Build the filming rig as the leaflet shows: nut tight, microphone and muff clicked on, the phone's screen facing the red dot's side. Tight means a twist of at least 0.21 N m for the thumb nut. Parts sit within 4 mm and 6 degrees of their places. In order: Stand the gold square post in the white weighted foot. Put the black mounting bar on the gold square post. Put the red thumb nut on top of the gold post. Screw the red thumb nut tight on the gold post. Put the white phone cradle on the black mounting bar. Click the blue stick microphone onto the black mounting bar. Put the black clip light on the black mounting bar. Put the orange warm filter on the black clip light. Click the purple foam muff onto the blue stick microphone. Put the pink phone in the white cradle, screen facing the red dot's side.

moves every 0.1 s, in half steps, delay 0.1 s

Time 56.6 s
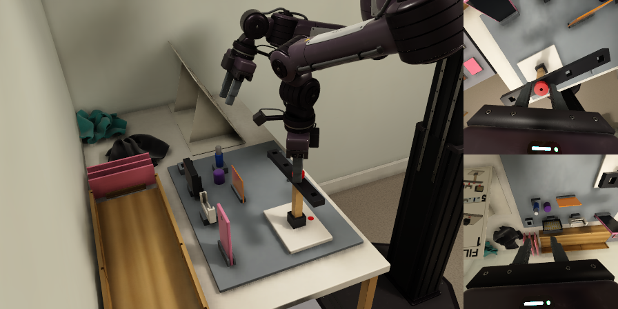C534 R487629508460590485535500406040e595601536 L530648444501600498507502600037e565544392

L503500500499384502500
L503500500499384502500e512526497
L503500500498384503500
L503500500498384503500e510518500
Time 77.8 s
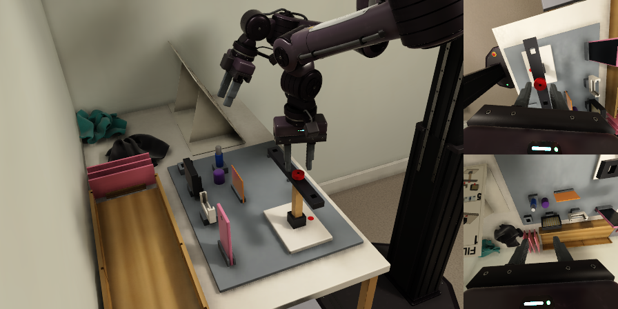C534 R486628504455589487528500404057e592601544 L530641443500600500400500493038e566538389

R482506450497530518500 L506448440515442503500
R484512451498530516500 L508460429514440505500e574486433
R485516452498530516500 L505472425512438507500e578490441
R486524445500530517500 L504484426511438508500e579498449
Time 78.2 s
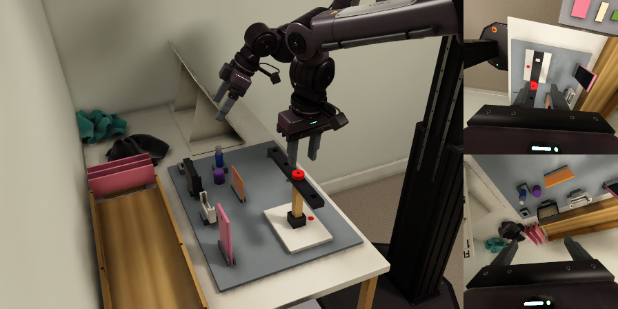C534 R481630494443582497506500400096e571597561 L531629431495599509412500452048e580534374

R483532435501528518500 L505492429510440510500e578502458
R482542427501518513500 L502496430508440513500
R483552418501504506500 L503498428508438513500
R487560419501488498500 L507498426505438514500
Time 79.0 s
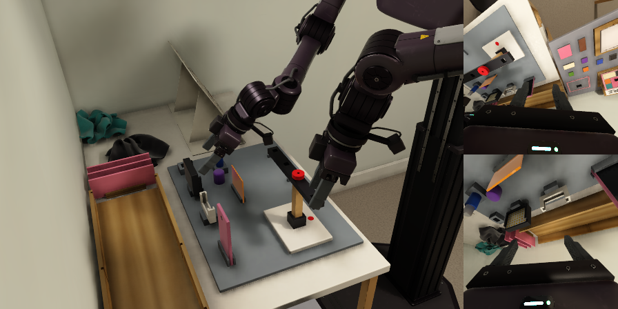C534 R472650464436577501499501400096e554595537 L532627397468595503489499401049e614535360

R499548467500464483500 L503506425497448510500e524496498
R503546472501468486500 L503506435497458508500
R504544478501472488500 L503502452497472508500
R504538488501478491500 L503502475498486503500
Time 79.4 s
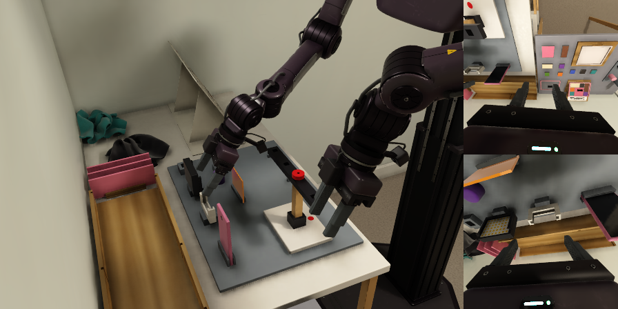C534 R471661456447584488524501403096e557596531 L532628381462592488529499404049e621534359

R505526496499486494500 L502498494499496502500
R506514499500494497500
R503504502
hold
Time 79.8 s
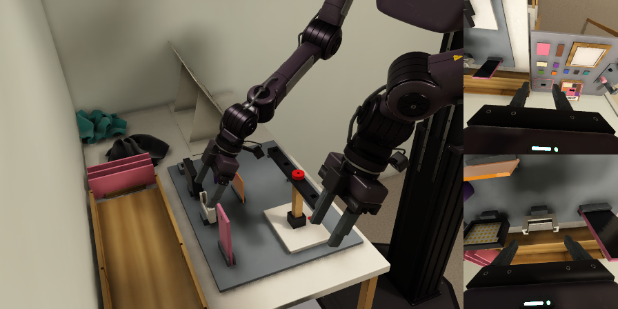C534 R472668454453586483535501406096e556595529 L532629377461591485535499406049e622534359

hold
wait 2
R502500504
R501502506 L500498507
R501502506
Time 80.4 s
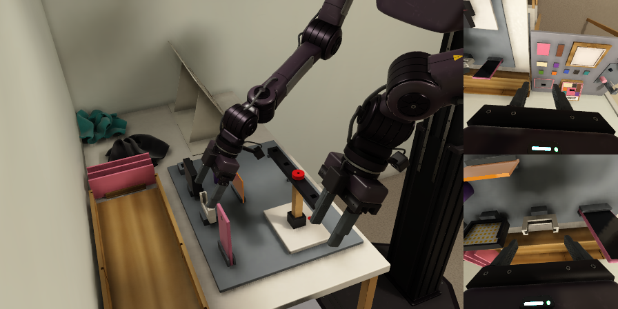C534 R472668454453586483535501406096e556595529 L532629377461591485534499406049e622534359

hold
hold
R499510502498498499500
R497522500
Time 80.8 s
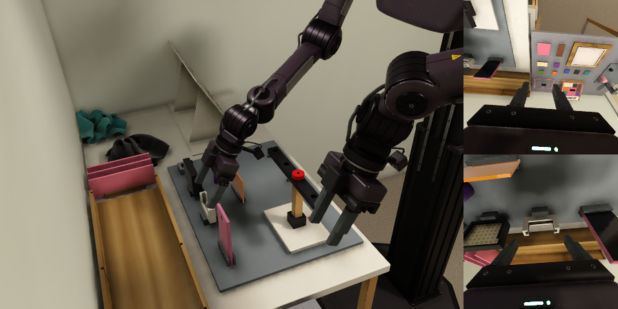C534 R472669454453586483535501406096e556595529 L532629378461591485534499406049e622535359

R500530500
R503534500
R504530501
R505518504
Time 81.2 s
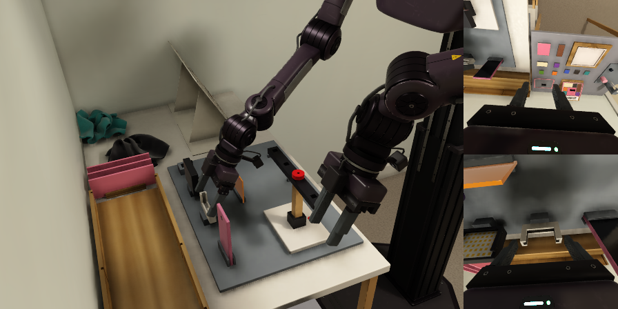C534 R471676454453587482535500406096e555594525 L532629378461591485534499406049e622535359

R504508505
hold
hold
R502498501500500500460
R502498501500500500460
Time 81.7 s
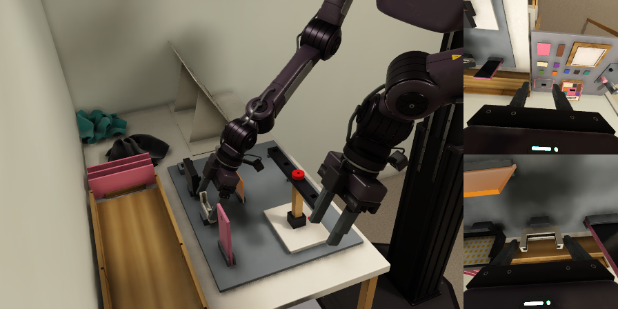C534 R472678454453587482535500406096e555594524 L532629378461591485534499406049e622535359

R500498503500500500460
R500498503500500500460
R502498504500500500460
R502498504500500500490
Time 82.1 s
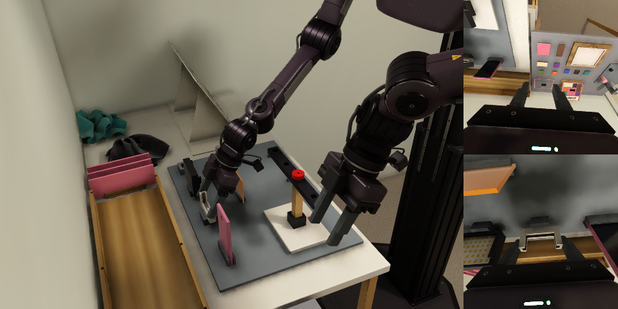C534 R471678454453587482535500406079e555594524 L532629378461591485534499406049e622535359

R500494503500500500490
R500480503500500500490
R500462503
R509442504
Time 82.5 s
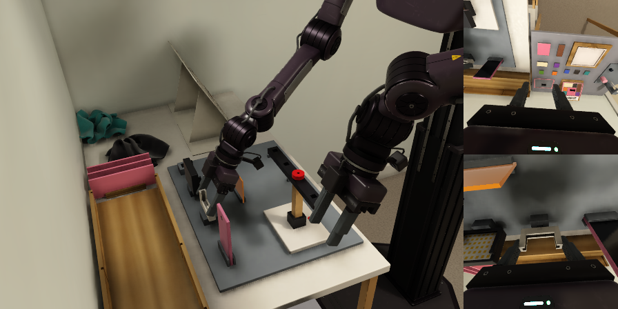C534 R471676454454587483535500406079e555594525 L532629378461591485534499406049e622535359

R519426504
R536418504e518512540
R550418507e519510541
R562424510498498499500e525510543
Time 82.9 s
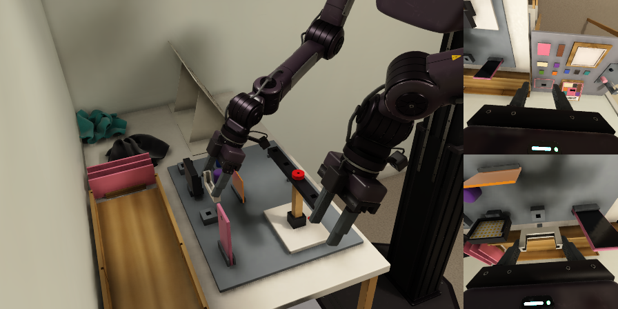C534 R477659455453587482536500407079e559597533 L532629378461591485534499406049e622535359

R571430515e526508546
R581438515e521504545
R586446511500500500500
R589452508
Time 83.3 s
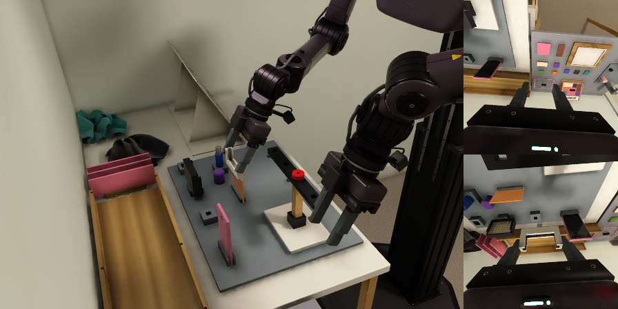C534 R494644457454587481536499407079e565599544 L532629378461591485534499406049e622535359

R590456509
R591464512500498500500
R588474512
R573490509498500499500
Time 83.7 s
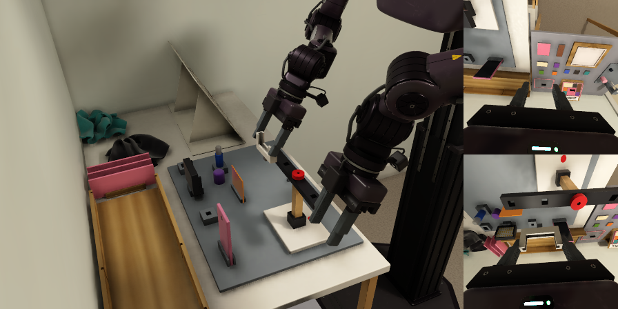C534 R513635459454587480537499407079e562596555 L532629378461591485534499406049e622535359

R552506506
R530514502
R513516499
R503512500
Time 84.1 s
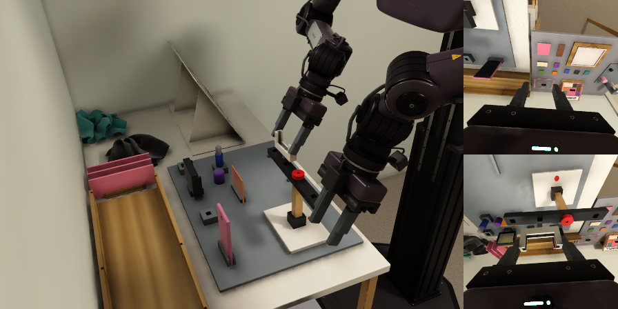C534 R523637459454587480537498407079e556592559 L532629378461591485534499406049e622535359

R502506501
R502504504
hold
hold
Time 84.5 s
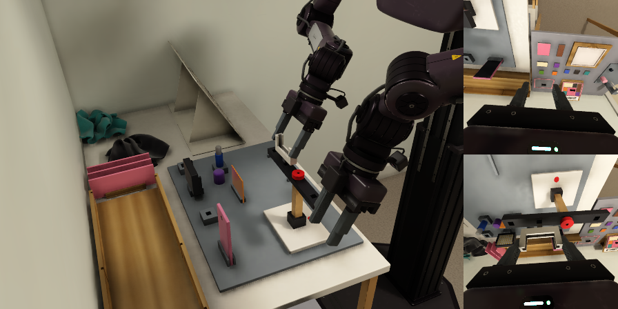C534 R523638459454587480537498407079e556593559 L532629378461591485534499406049e622535359

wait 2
R503500502500502500500
R505500504502506501500
R504502505502506501500
R500506503
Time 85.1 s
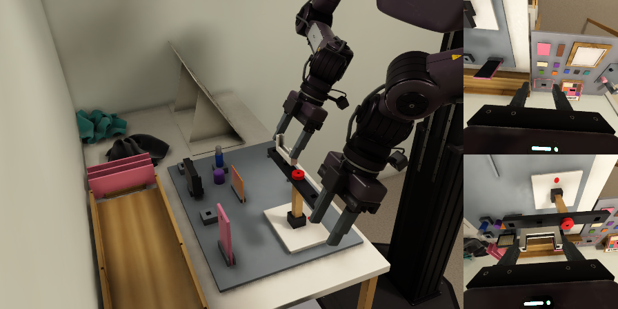C534 R524639459454587481535499406079e554592558 L532629378461591485534499406049e622535359

R502508501
hold
hold
R502502501
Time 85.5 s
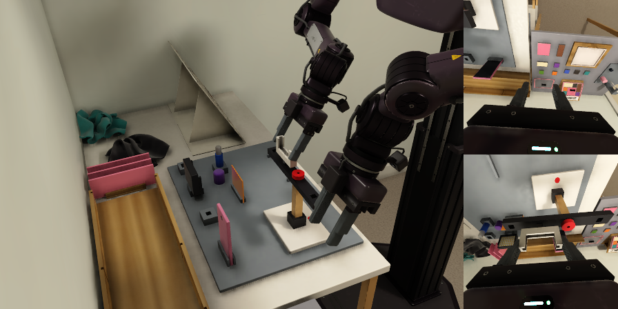C534 R523640459453587482534499406079e554592558 L532629378461591485534499406049e622535359

hold
R502500504
R502500504
R502502504
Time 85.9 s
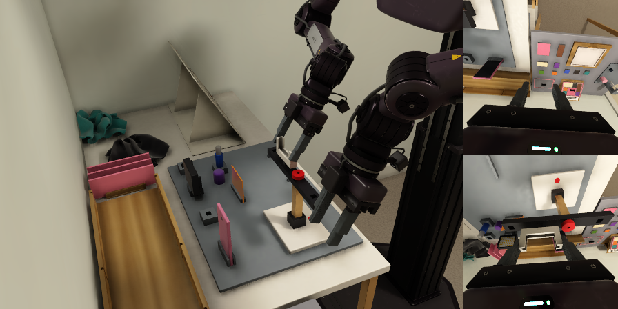C534 R523641459453587482534499406079e554592558 L532629378461591485534499406049e622535359

hold
R500502503
R500504503
R500506503
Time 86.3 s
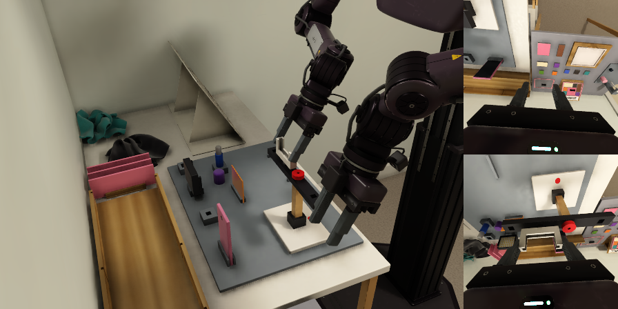C534 R523642459453587482534499406079e555592558 L532629378461591485534499406049e622535359

R502508504
R502510504
R502510504
R502508504
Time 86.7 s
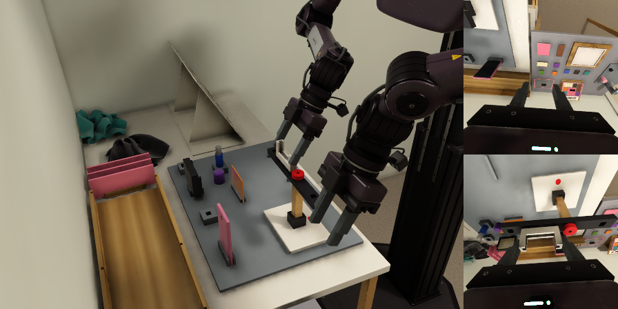C534 R523644459453587482534499406079e555593558 L532629378461591485534499406049e622535359

hold
hold
hold
R500502503500500500514
R500502503500500500509
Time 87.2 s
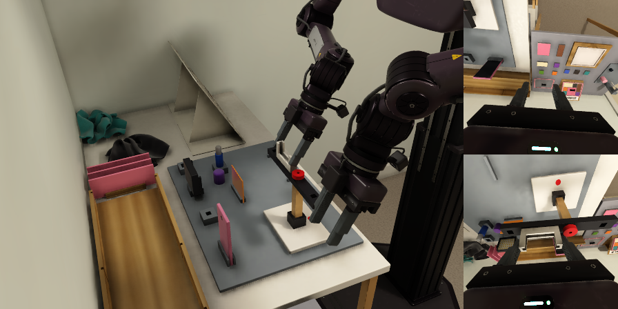C534 R523644459453587482534499406079e556593558 L532629378461591485534499406049e622535359

hold
hold
hold
hold
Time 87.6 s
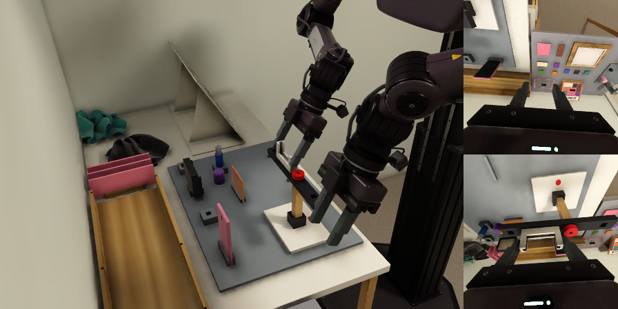C534 R523645459454587482534499406088e556593558 L532629378461591485534499406049e622535359

R502490501
R503474502
R503464502
R501462506
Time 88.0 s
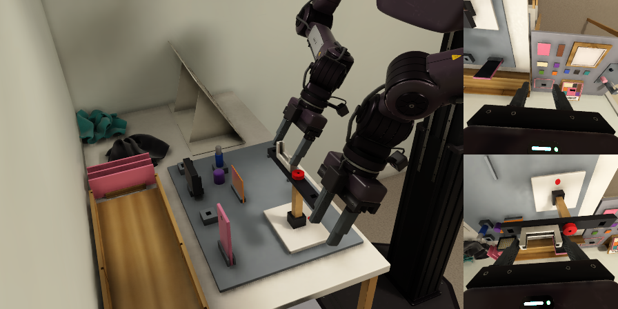C534 R523642459453587482534499406088e555592558 L532629378461591485534499406049e622535359

R491470516
R478486531
R465502548502500501460
R451510563502500501460
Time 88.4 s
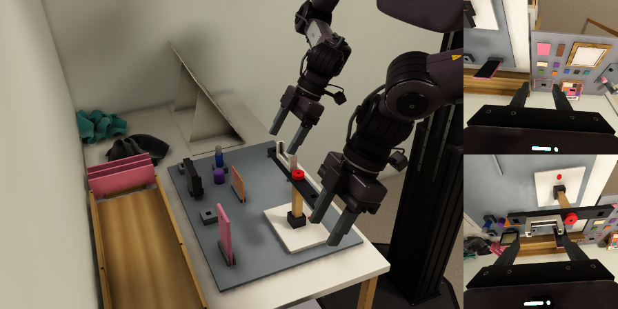C534 R521636462454587482534499406088e556592561 L532629378461591485534499406049e622535359

R441516571500500500460
R433522575500500500460
R430528575499500502464
R433534578
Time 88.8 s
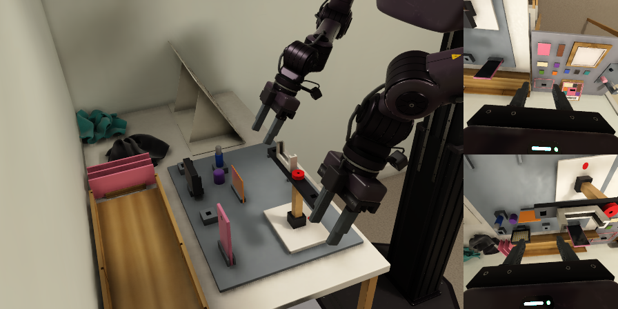C534 R508640477454587482535499406057e575595567 L532629378461591485534499406049e622535359

R436536577502502501500e542508483
R437536573
R436540567
R438546564
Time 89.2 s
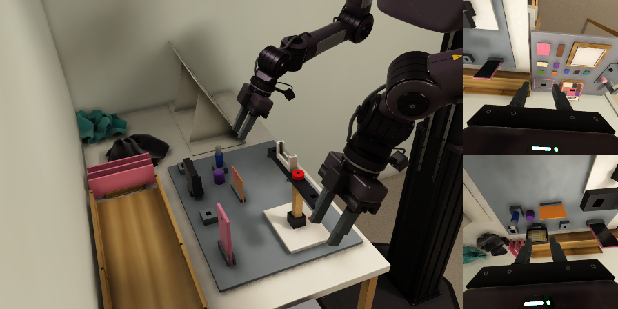C534 R493648493453587483534500406036e587598563 L532629378461591485534499406049e622535359

R444544556
R456542547
R468538536
R481530523502498501500
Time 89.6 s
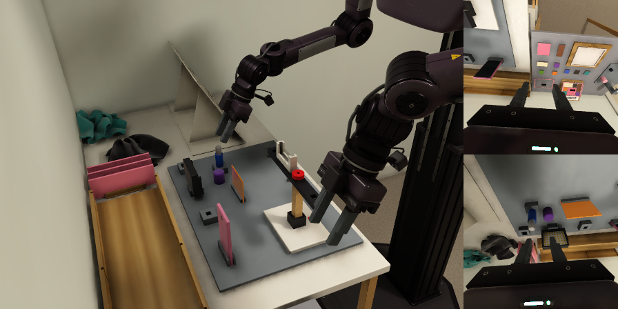C534 R481659506453587483534500406036e585599559 L532629378461591485534499406049e622535359

R493520512
hold
hold
hold
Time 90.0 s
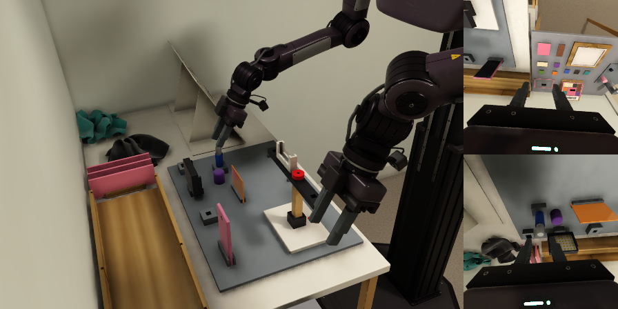C534 R478664509453587483535501406036e583599559 L532629378461591485534499406049e622535359

hold
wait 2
R500500500
hold
hold
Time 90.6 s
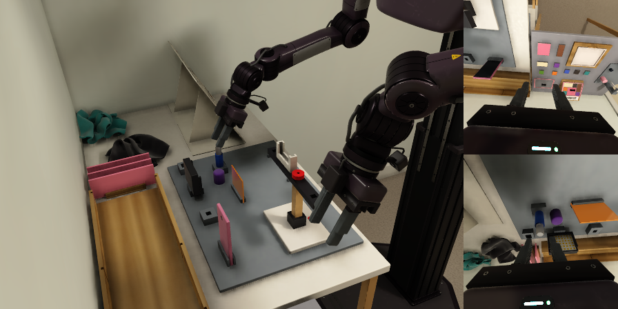C534 R478664508453587483535501406036e583599559 L532629378461591485534499406049e622535359

hold
R502510501497500500500
R499520502
R498526503
R498528503
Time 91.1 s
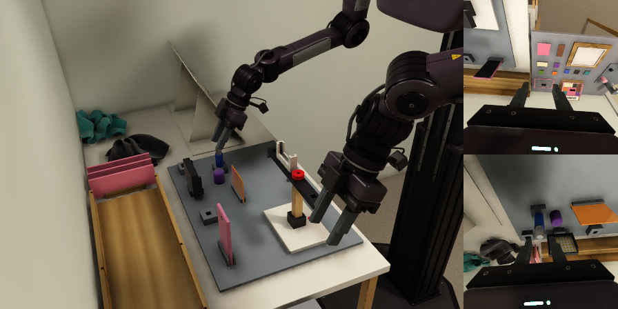C534 R478666508453586482535500406036e582599558 L532629378461591485534499406049e622535359

R499524504
R500516503
R502508501
hold
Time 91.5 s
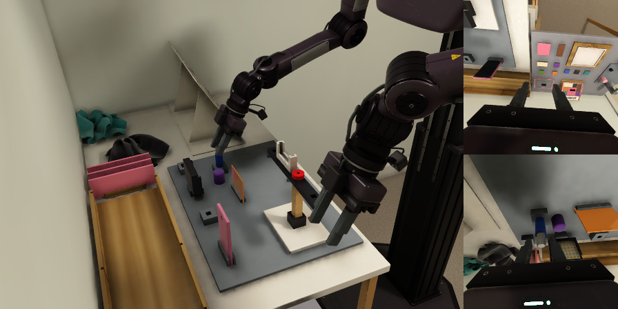C534 R477671508453586482535500406036e581599558 L532629378461591485534499406049e622535359

hold
R502498501500500500464
hold
hold
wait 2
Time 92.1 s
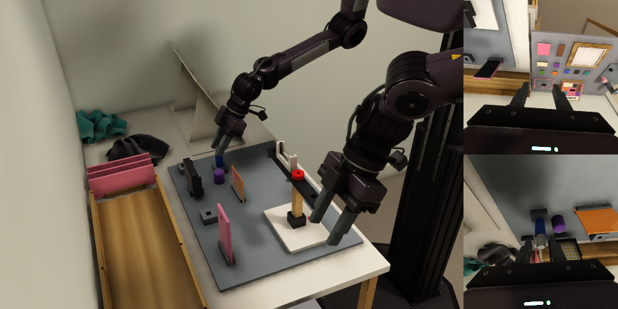C534 R477672508453587482535500406031e581599558 L532629378461591485534499406049e622535359

hold
R500496503
R500482503
R502464501
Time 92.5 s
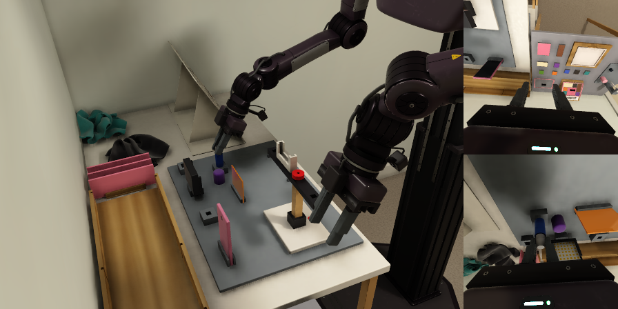C534 R477671508453587482535500406017e581599558 L532629378461591485534499406049e622535359

R506440495
R515424489
R530418480
R542418469500502500500
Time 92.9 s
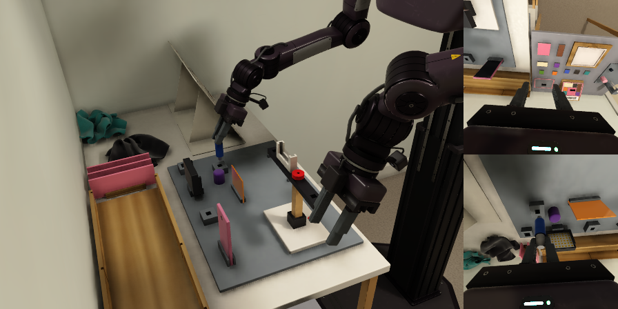C534 R479659507453586482535500406017e584599559 L532629378461591485534499406049e622535359

R548424461
R552432456498500499500
R560438452
R566444447
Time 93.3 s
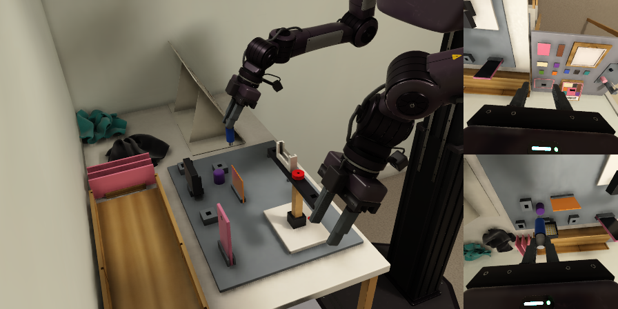C534 R487644500453586483534500406017e589599559 L532629378461591485534499406049e622535359

R569450444499502502500
R571458443
R570468445498500499500
R566478447
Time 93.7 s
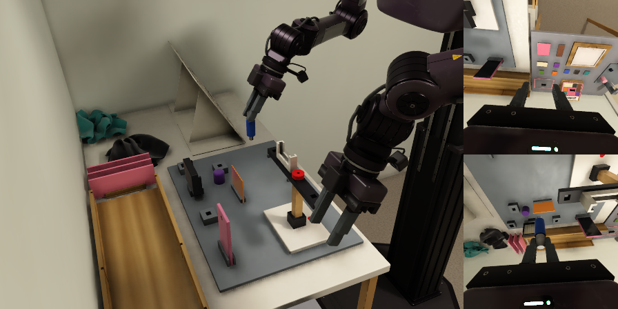C534 R504631486452586482533499406017e581595570 L532629378461591485534499406049e622535359

R555492456
R541506471
R526516484498500499500
R511516495
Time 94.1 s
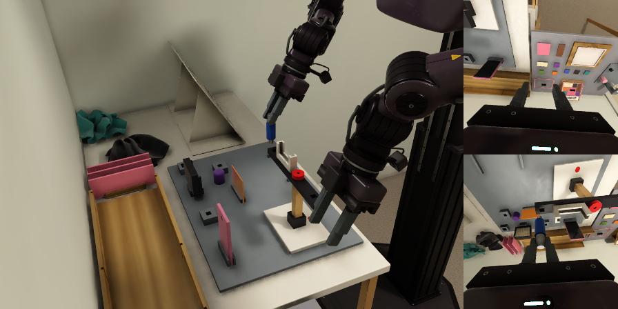C534 R516629476453586482533499406017e565590573 L532629378461591485534499406049e622535359

R504512501
R505508504
hold
hold
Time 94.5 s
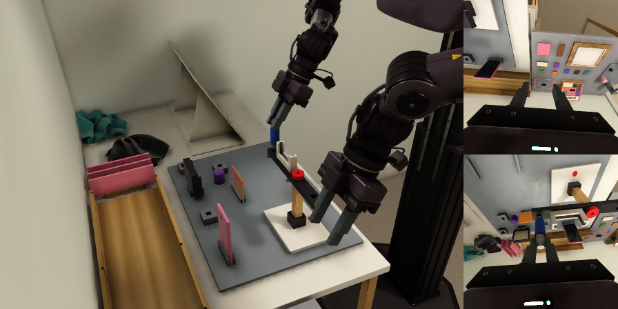C534 R517632475453586482533498406017e564590573 L532629378461591485534499406049e622535359

R502500501
hold
R503500502
hold
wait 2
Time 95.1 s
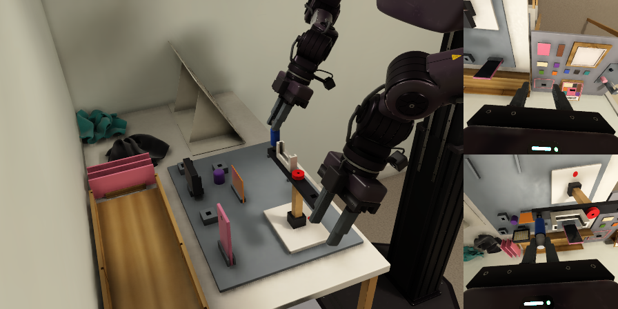C534 R517633475453586482533498406017e564589574 L532629378461591485534499406049e622535359

hold
R502500504500500503500
R505502504
R502502501
R502504501
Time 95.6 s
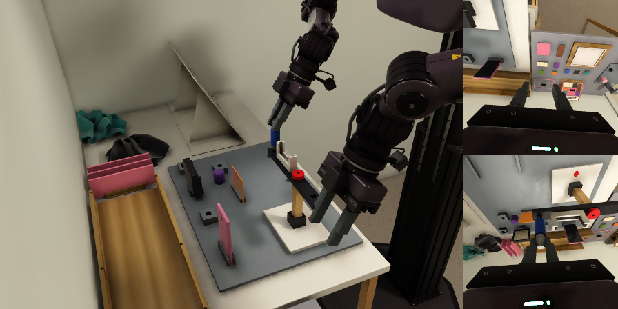C534 R518633475452586482533499406017e561588574 L532629378461591485534499406049e622535359

R503504502
R503502502
hold
R500500503
R500502503
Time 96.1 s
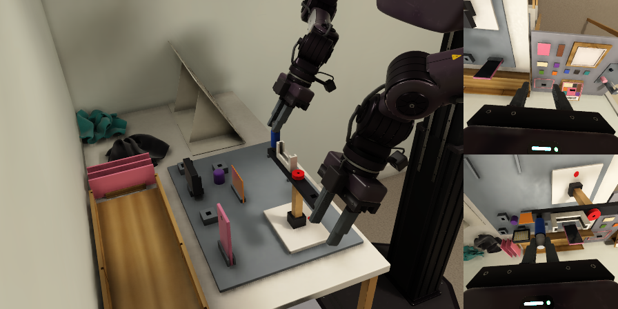C534 R518634475452586482533499406017e561588574 L532629378461591485534499406049e622535359

hold
R502502501
R502504501
R503508502
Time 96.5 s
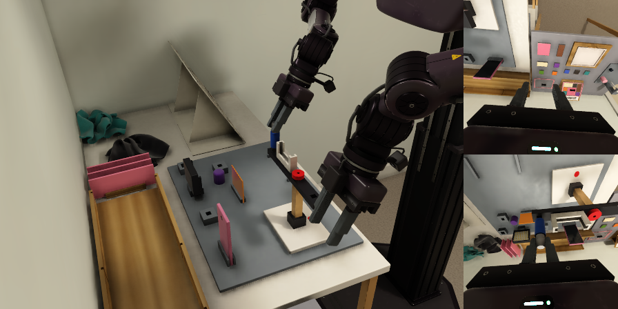C534 R518634475452586482533499406017e562588574 L532629378461591485534499406049e622535359

R502510504
R500510503
R502510501
R503510502
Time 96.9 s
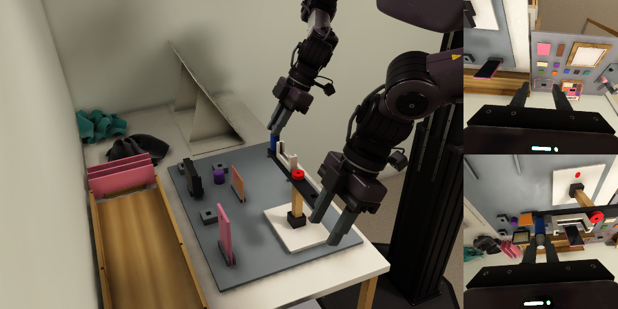C534 R517637475452586482533499406017e561588574 L532629378461591485534499406049e622535359

R503508502
R503510502
hold
R502498501
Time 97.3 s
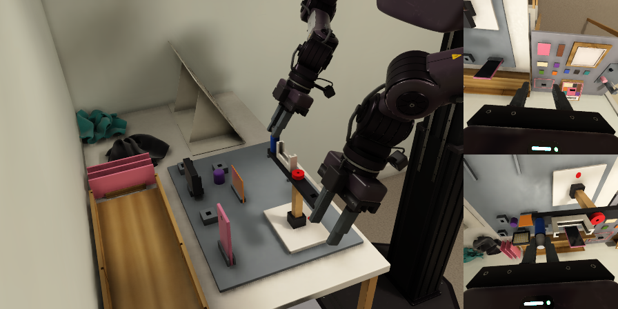C534 R518638476452586482533498406017e561588574 L532629378461591485534499406049e622535359

R502496501
hold
hold
hold
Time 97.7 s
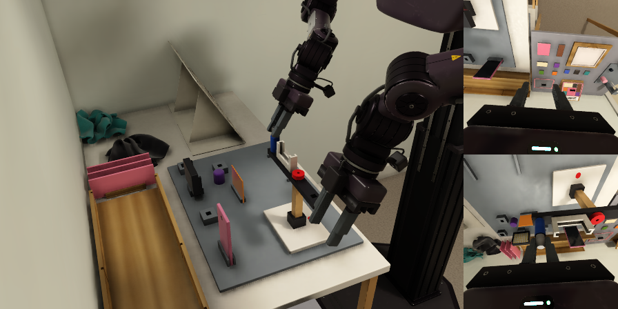C534 R517638475452586482533499406017e561588574 L532629378461591485534499406049e622535359

hold
R502498501500500500514
R502496501500500500509
hold
hold
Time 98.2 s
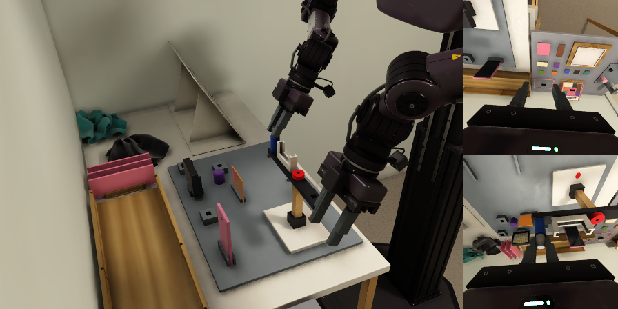C534 R518638475452586482533499406017e561588574 L532629378461591485534499406049e622535359

hold
hold
R502496504
R502482504
R502468504
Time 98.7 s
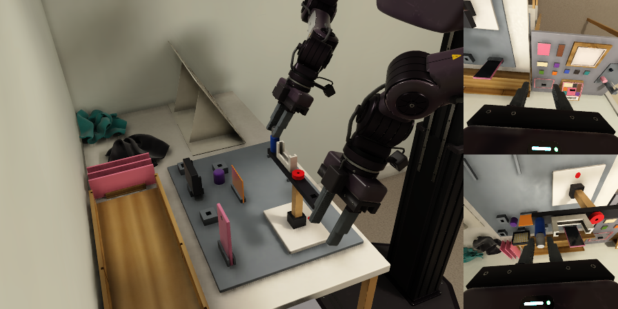C534 R518637475452586482533499406026e562588574 L532629378461591485534499406049e622535359

R500462503
R495466504
R475482504
R452500507502500501540
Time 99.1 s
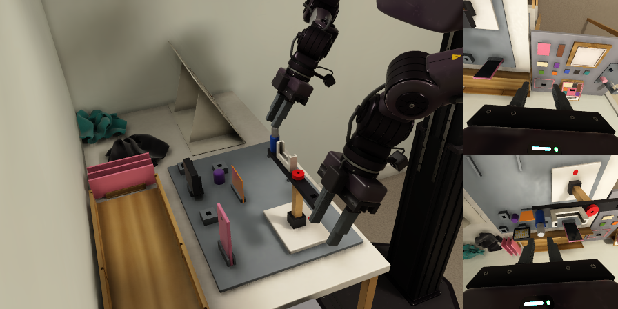C534 R517630476452586482533499406026e564589574 L532629378461591485534499406049e622535359

R433516513502500501540
R421524514500500500540
R412532515500498500540
R409536516500498500540
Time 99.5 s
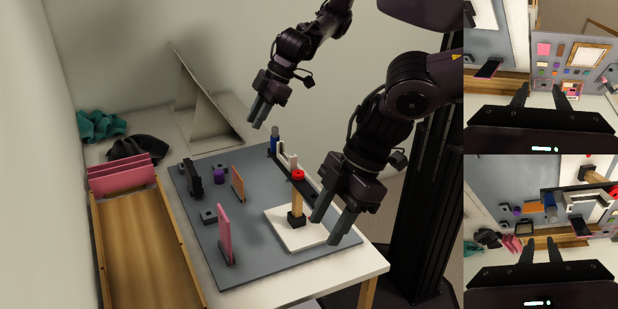C534 R503632478452586483533499406026e574596566 L532629378461591485534499406049e622535359

R414536516500500500540
R417538516502500501540
R418542517500500503540
R419548520499500502540
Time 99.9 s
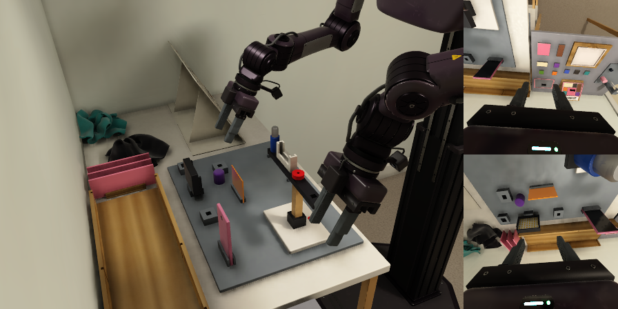C534 R483641481453587483534500406066e574599553 L532629378461591485534499406049e622535359

R421552517500498500536
R423554511
R438552507
R457548508
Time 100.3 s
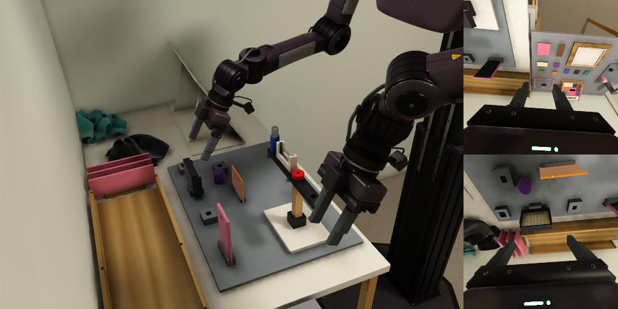C534 R465654484453587483535500406108e565598546 L532629378461591485534499406049e622535359

R475536507
R489524505
R498512503
hold
